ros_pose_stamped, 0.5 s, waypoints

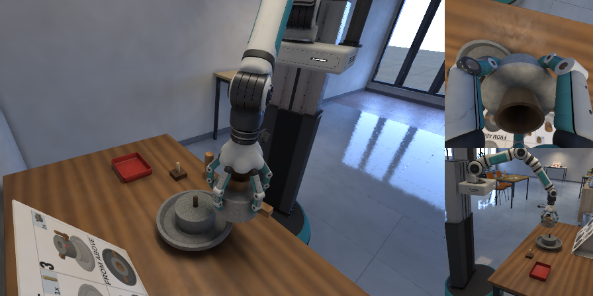R 663 135 924, -1 -1 -100, 85 52 -1, 111, tips 0 -62 146, 61 -19 147, 37 51 147, -39 52 147, -59 -20 146. Base. Camera 1055 334 1297, -73 -47 -50, -57 82 7
pose: {position: {x: 0.6629, y: 0.1347, z: 0.9236}, orientation: {x: -0.490, y: -0.872, z: 0.004, w: 0.001}}
gripper: {position: 0.1108}
thumb: {thumb_x: 0.0000, thumb_y: -0.0624, thumb_z: 0.1464}
index: {index_x: 0.0605, index_y: -0.0192, index_z: 0.1465}
middle: {middle_x: 0.0374, middle_y: 0.0510, middle_z: 0.1466}
ring: {ring_x: -0.0386, ring_y: 0.0517, ring_z: 0.1467}
little: {little_x: -0.0586, little_y: -0.0197, little_z: 0.1464}
base: {forward: 0.0000, left: 0.0000, turn_left: 0.000}

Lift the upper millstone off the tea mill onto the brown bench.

pose: {position: {x: 0.6453, y: 0.2435, z: 0.8969}, orientation: {x: -0.411, y: -0.912, z: 0.000, w: -0.001}}
gripper: {position: 0.0958}
thumb: {thumb_x: 0.0000, thumb_y: -0.0279, thumb_z: 0.1388}
index: {index_x: 0.0095, index_y: -0.0034, index_z: 0.1304}
middle: {middle_x: 0.0056, middle_y: 0.0076, middle_z: 0.1295}
ring: {ring_x: -0.0065, ring_y: 0.0089, ring_z: 0.1317}
little: {little_x: -0.0097, little_y: -0.0030, little_z: 0.1303}
base: {forward: 0.0001, left: -0.0001, turn_left: 0.000}
